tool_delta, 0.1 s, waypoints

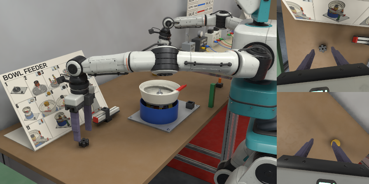R 110 564 1707, -22 98 -5, -3 4 100, 80. L -203 583 985, 0 100 0, 35 0 94, 70. Base. Camera 640, 0 39 92, 100 0 0

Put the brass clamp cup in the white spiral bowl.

R496546510499501500500 L499500500 B500500500
